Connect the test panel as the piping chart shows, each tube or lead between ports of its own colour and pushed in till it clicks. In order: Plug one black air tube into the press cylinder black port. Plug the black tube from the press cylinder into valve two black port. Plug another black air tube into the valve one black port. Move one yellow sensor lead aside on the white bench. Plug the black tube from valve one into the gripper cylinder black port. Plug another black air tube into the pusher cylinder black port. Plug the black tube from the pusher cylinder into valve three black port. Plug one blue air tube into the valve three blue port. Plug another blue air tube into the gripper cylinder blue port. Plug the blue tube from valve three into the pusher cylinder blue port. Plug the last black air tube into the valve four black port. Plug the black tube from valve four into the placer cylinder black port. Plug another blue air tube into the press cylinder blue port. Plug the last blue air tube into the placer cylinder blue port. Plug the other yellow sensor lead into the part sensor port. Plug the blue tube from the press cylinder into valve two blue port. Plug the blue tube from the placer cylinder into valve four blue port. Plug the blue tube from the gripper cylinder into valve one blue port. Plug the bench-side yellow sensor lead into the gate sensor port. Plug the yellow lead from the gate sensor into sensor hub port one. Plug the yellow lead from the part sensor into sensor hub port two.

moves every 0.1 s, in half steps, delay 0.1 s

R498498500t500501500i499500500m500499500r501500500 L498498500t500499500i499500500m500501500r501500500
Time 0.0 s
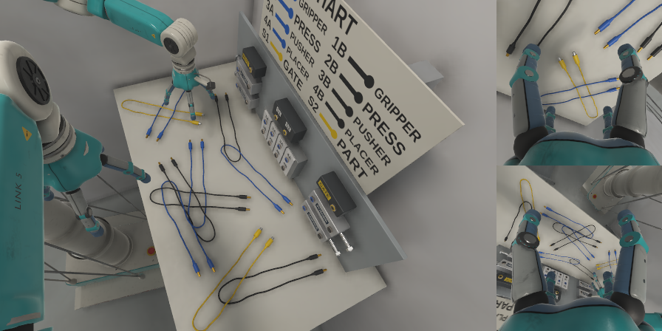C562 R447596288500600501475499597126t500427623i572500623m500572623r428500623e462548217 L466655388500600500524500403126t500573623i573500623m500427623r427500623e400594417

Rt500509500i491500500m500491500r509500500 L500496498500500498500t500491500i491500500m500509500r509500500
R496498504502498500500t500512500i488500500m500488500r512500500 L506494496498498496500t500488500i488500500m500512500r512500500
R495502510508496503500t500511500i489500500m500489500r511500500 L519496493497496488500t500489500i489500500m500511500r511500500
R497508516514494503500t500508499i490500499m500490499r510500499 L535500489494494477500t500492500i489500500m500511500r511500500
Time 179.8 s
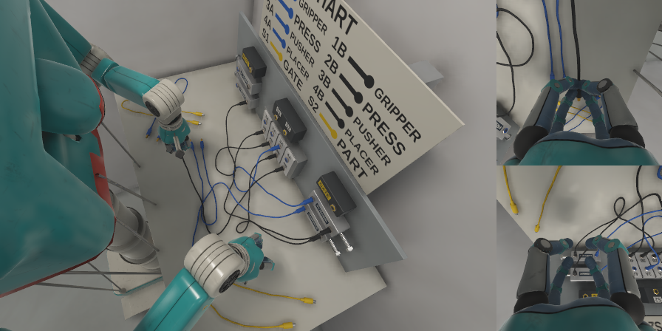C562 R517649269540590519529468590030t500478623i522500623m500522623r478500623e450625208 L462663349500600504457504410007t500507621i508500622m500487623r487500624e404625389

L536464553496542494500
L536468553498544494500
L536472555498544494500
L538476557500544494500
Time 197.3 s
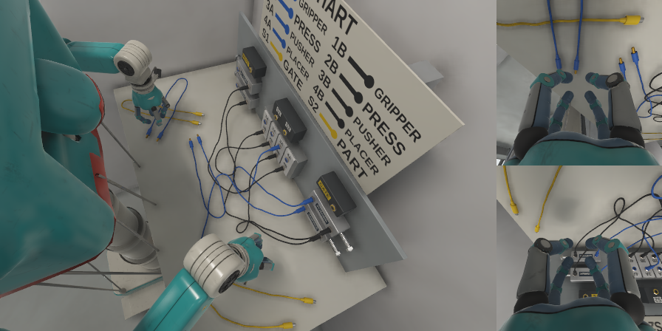C562 R517649269540590519529468590030t500478623i522500623m500522623r478500623e450625208 L440664375503600495584501555031t500522623i522500623m500478623r478500623e369622396

hold
Le497506484
Le496510472
hold
hold
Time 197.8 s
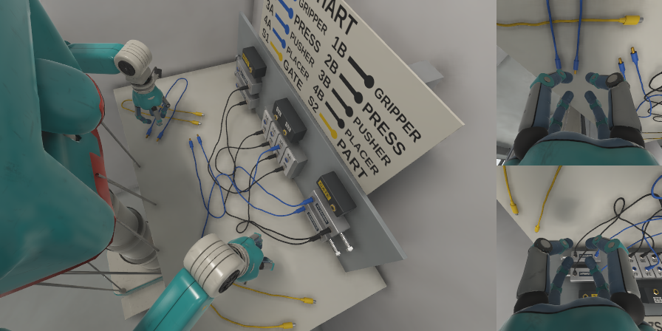C562 R517649269540590519529468590030t500478623i522500623m500522623r478500623e450625208 L440664375503600495584501555031t500522623i522500623m500478623r478500623e369623393

hold
L498502500
L496508498
L494518498500506502500
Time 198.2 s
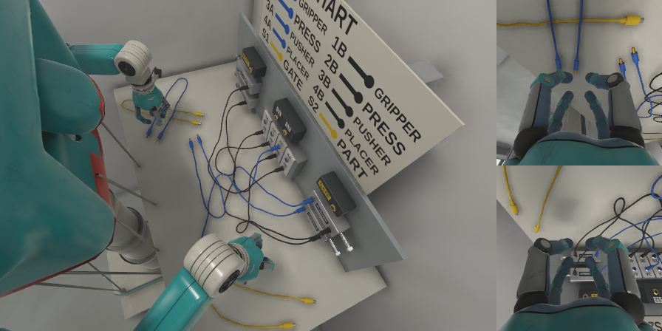C562 R517649269540590519529468590030t500478623i522500623m500522623r478500623e450625208 L440664375503600495583501555031t500522623i522500623m500478623r478500623e369623393

L492528497500512504500
L494530498500512504500
L496526498500510504500
L498516500500508502500
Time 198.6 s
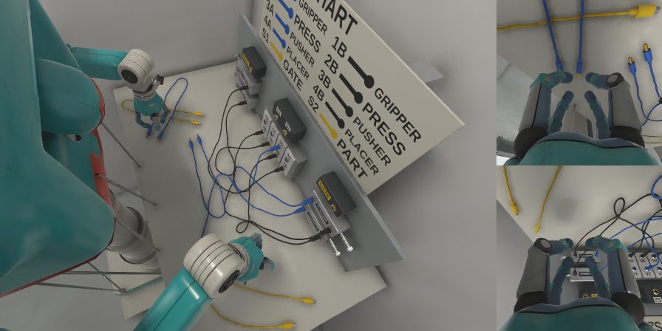C562 R517649269540590519529468590030t500478623i522500623m500522623r478500623e450625208 L439670375500600495587503549031t500522623i522500623m500478623r478500623e368622393

L498508500
hold
hold
L500498500
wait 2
L502512504494500502500e500502494
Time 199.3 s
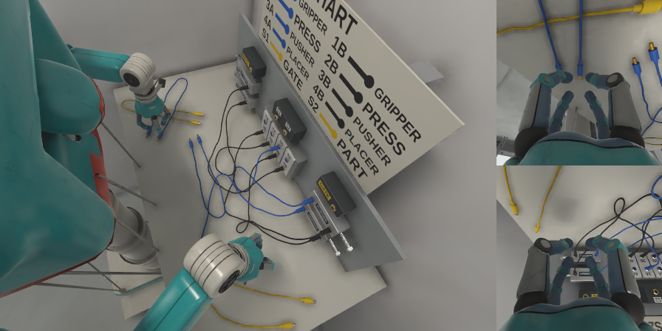C562 R517649269540590519529468590030t500478623i522500623m500522623r478500623e450625208 L438672375499600495588503547031t500522623i522500623m500478623r478500623e369622394

L503526508490500503500
L505538512488502503500
L505542512488502503500
L503540508490502503500
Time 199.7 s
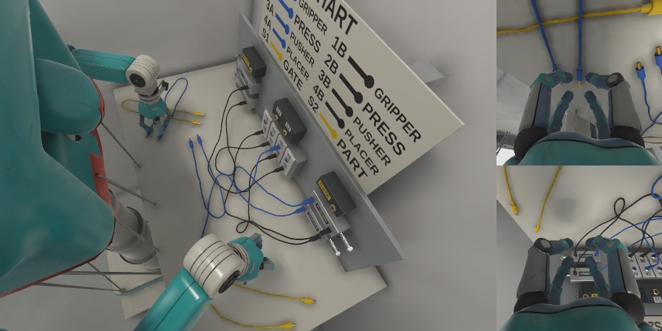C562 R517649269540590519529468590030t500478623i522500623m500522623r478500623e450625208 L439678376497599489589508546031t500522623i522500623m500478623r478500623e369622394

L502534506494502502500
L502522502496500500500
L500510500
L500502500500500500500
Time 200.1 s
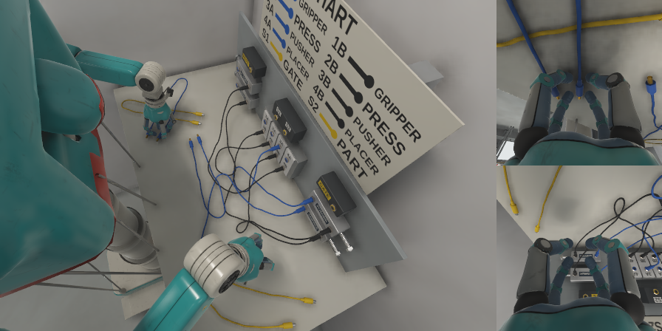C562 R517649269540590519529468590030t500478623i522500623m500522623r478500623e450625208 L440685377495598483589512544031t500522623i522500623m500478623r478500623e371623395

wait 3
Lt500502500
hold
Lt500502501
hold
Lt500498501i497500501m500504500r504500500
Lt500496500i496500500m500505500r505500500
Lt500495500i495500500m500505500
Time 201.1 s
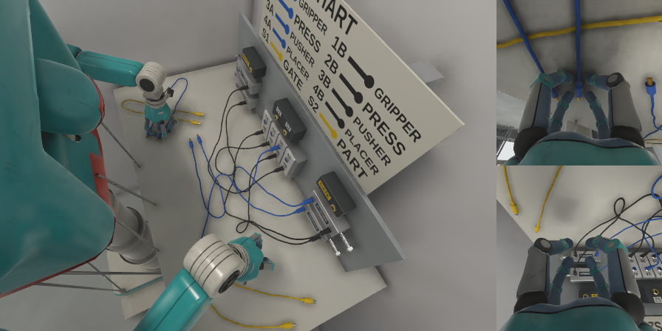C562 R517649269540590519529468590030t500478623i522500623m500522623r478500623e450625208 L440686377496598483589512544029t500521623i521500623m500478623r479500623e371623395

Lt500495500i495500500m500505500r505500500
Lt500496500i496500500m500505500r505500500
Lt500496500i496500500m500506500r505500500
Lt500496500i495500500m500506500r503500500
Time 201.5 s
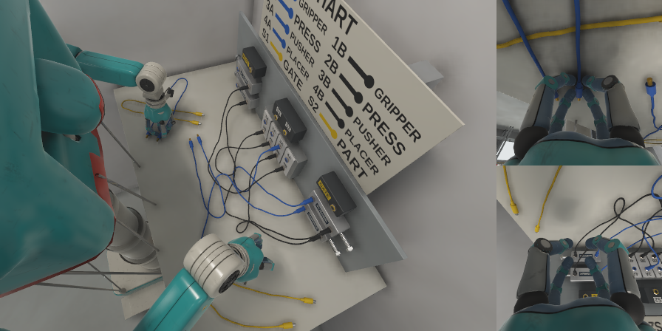C562 R517649269540590519529468590030t500478623i522500623m500522623r478500623e450625208 L440686377495598483589512544017t500515623i515500623m500484624r484500623e371623395

L498498500t500496500m500500499r500500499
Lt500496500i495500500m500500499r500500499
Lt500499500i498500499m500505498r503500499
Lt500494496i490500494m500515493r513500494
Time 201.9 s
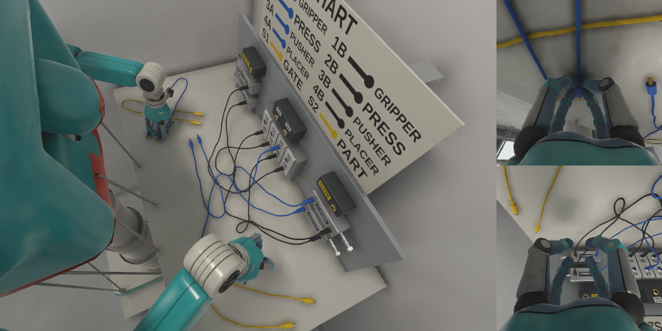C562 R517649269540590519529468590030t500478623i522500623m500522623r478500623e450625208 L440686377495598483589512544013t500511623i512500624m500485624r485500623e371623395

Lt500487492i481500488m500524488r522500489
Lt500483489i477500484m500527483r526500484
hold
Lt500488492i480500486
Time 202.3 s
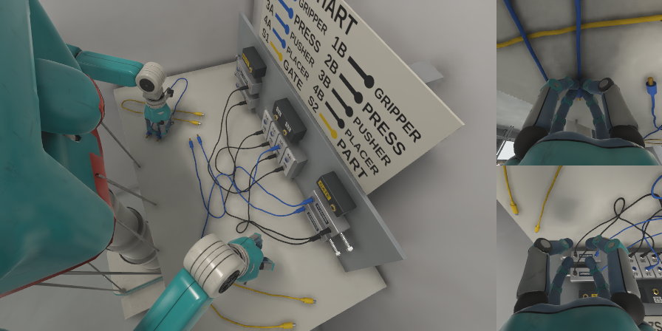C562 R517649269540590519529468590030t500478623i522500623m500522623r478500623e450625208 L440686377495598483589512544007t500507621i508500621m500487624r486500624e371623395

hold
hold
hold
hold
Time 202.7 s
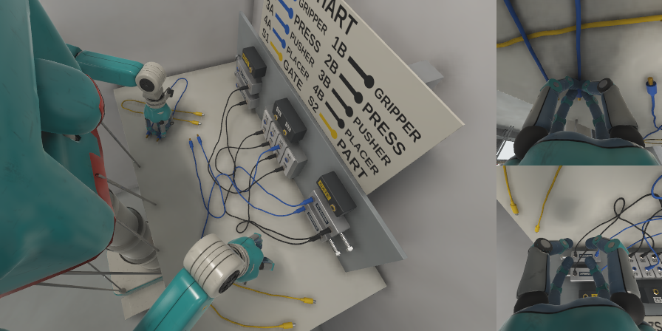C562 R517649269540590519529468590030t500478623i522500623m500522623r478500623e450625208 L440686377495598483589512544006t500507621i508500621m500487624r487500624e371623395

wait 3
L500494500500496500500
L500486502500492500500e495504490
L504466504500480498500
L507446509502470498500
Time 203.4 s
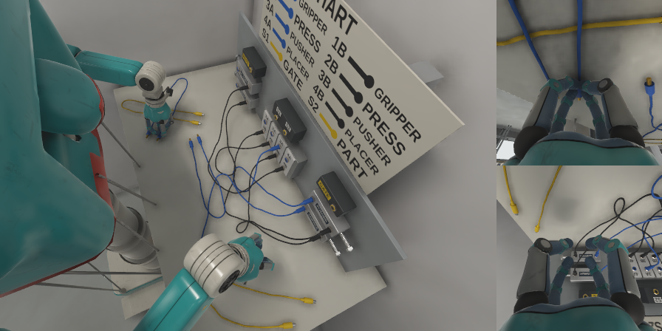C562 R517649269540590519529468590030t500478623i522500623m500522623r478500623e450625208 L440685377496598483588512547006t500507621i508500621m500487624r487500624e370623394

L513432517500460496500
L516430521500458496500
L511454515500472498500
hold
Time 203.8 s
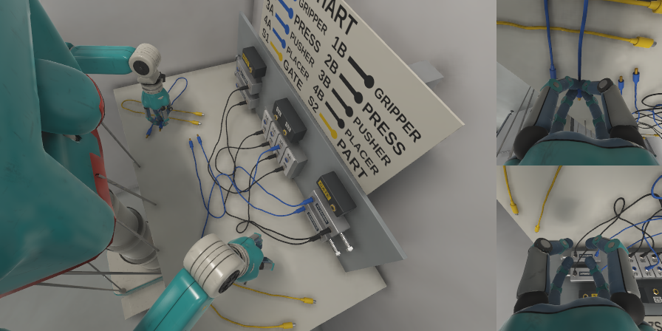C562 R517649269540590519529468590030t500478623i522500623m500522623r478500623e450625208 L442672381503598483572510568006t500507621i508500621m500487624r487500624e369623392

hold
hold
hold
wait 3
L513472513500478496500e505506486
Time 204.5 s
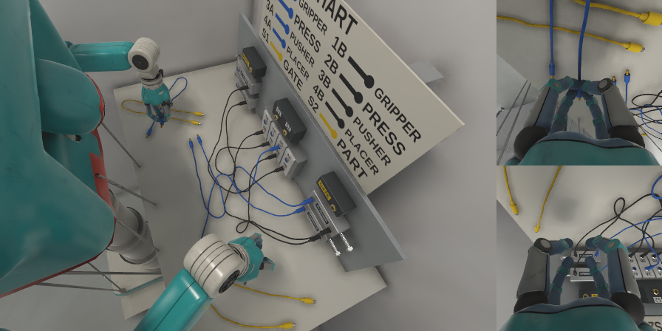C562 R517649269540590519529468590030t500478623i522500623m500522623r478500623e450625208 L443670381504598483569510572006t500507621i508500621m500487624r487500624e369623392

L526446528500456494500e514510479
L531440535498448496500e525512482
L533446537498448498500e535512487
L537454539500446498500e538508497
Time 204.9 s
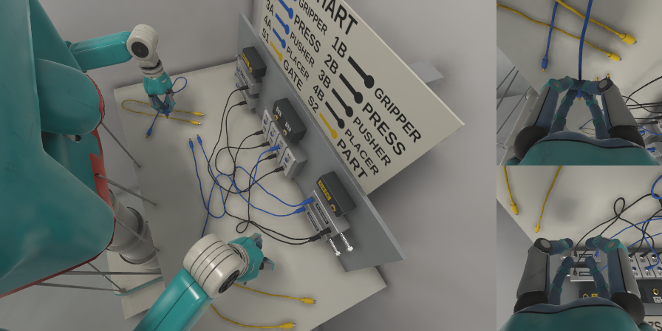C562 R517649269540590519529468590030t500478623i522500623m500522623r478500623e450625208 L448661386511598484549509587006t500507621i508500621m500487624r487500624e372625389

L541462541500446498500e539500517
L543470541500446500500e537494535
L545478542500444502500e539488543
L547486542500444502500e540490531
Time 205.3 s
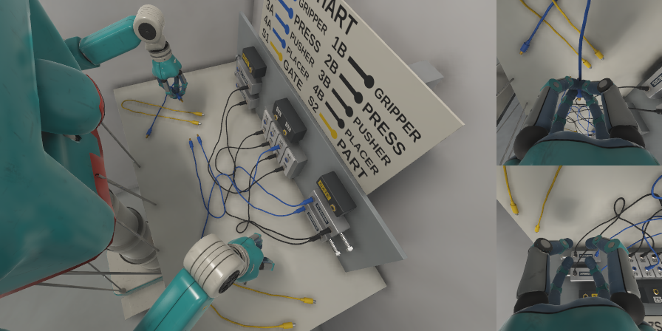C562 R517649269540590519529468590030t500478623i522500623m500522623r478500623e450625208 L455654394517598488516509598006t500507621i508500621m500487624r487500624e380625392

L547492542500444500500e545500510
L547500542500444500500e549506492
L547508540500444502500e553506484
L547514538500444502500
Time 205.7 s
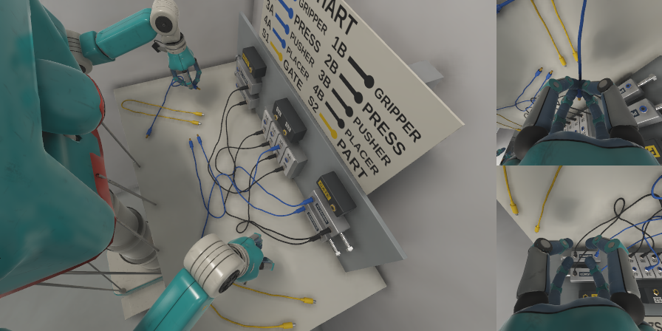C562 R517649269540590519529468590030t500478623i522500623m500522623r478500623e450625208 L467652404519598496469509595006t500507621i508500621m500487624r487500624e390625395

L545522536500444502500
L546530534500444502500
L546536530500446502500
L542540527498448502500
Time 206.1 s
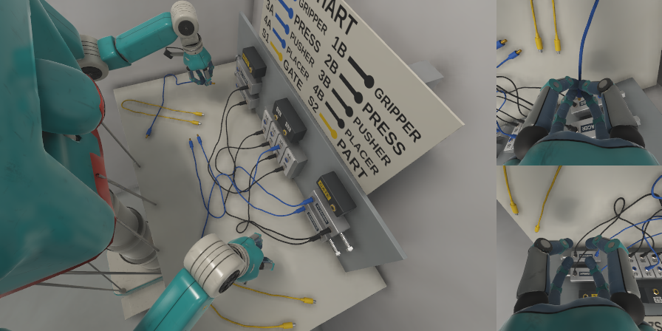C562 R517649269540590519529468590030t500478623i522500623m500522623r478500623e450625208 L477657412517599503433509574006t500507621i508500621m500487624r487500624e401625392

L538544523498450502500
L533540517498458500500
L525532510498470500500
L515520507498482500500
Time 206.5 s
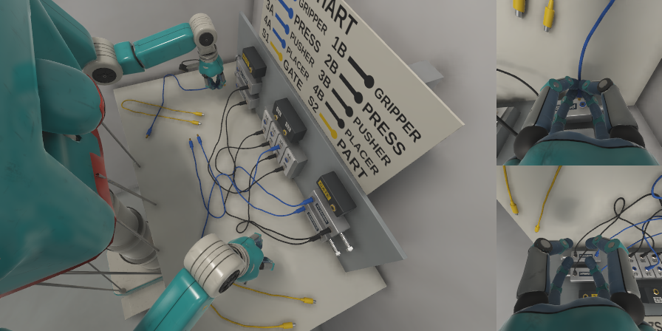C562 R517649269540590519529468590030t500478623i522500623m500522623r478500623e450625208 L486667418513599506411509545006t500507621i508500621m500487624r487500624e411624389

L508508505
hold
hold
L498498498
